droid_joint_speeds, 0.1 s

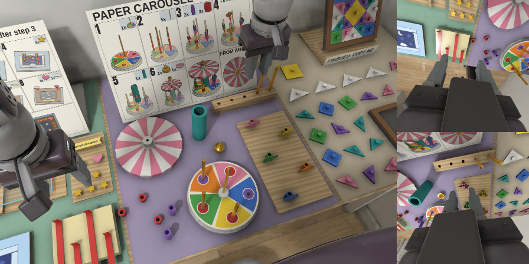R joints -2 52 31 55 1 42 2, 553 -167 979, -1 1 -100, 0 -100 -1, 26. L joints 15 31 23 113 1 14 -17, 380 274 1023, 0 -1 -100, 0 -100 1, 60. Torso joints 876. Base. Camera 149 109 1469, 49 -16 -86, -31 -95 0

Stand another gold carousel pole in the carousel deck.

[0.23, 0.65, -0.38, -0.58, 0.00, 0.31, -0.23, 0.72, 0.00, 0.00, 0.00, 0.00, 0.00, 0.00, 0.00, 0.36, 0.000, 0.000, 0.000, 0.00]
